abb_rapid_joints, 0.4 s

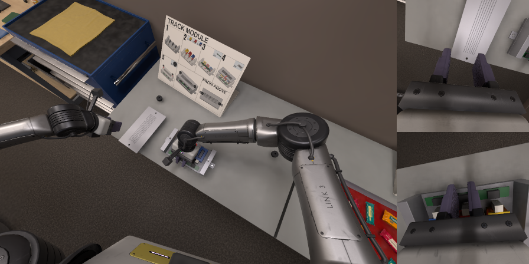R joints 76 -1 -116 89 -74 58 -82, 320 113 45, -45 13 -88, 28 96 0, 19. L joints 62 90 -86 133 -124 55 44, 369 397 164, 38 -6 -92, -16 -99 0, 41. Torso joints 438. Base. Head 14 69. Camera 214 14 711, 35 9 -93, 25 -97 0
T_ROB_R: MoveAbsJ [76.0,-0.5,-115.6,89.3,-74.5,57.7,-82.3], vmax, fine, tool0;
T_ROB_R: g_MoveTo 18.8;
T_ROB_L: MoveAbsJ [61.5,89.8,-86.4,133.1,-123.9,54.8,44.4], vmax, fine, tool0;
T_ROB_L: g_MoveTo 40.5;
Set_torso [437.9];
Set_base [0.0,0.0,0.0];
Set_head [14.4,68.7];

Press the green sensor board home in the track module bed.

T_ROB_R: MoveAbsJ [74.8,-1.0,-116.1,87.9,-75.1,57.2,-83.0], vmax, fine, tool0;
T_ROB_R: g_MoveTo 9.5;
T_ROB_L: MoveAbsJ [61.6,90.0,-86.3,133.1,-123.7,54.8,44.2], vmax, fine, tool0;
Set_base [-0.1,-0.2,0.0];
